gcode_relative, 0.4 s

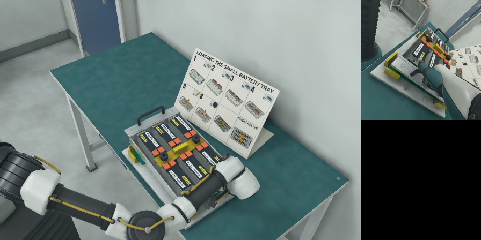R 407 -555 58, 4 2 -100, 45 89 3, 0, tips 64 96 79, 22 50 69, 5 51 65, -12 48 73, -31 61 87. Base. Camera -257 -784 1104, 63 34 -70, 46 -89 -1

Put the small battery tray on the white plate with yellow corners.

G91 G1 X-0.2 Y1.4 Z-11.2
M100 (index) 1.0 25.8 34.8
M100 (middle) 0.0 29.8 46.0
M100 (ring) -1.0 29.8 32.9
M100 (little) 0.0 4.6 4.5
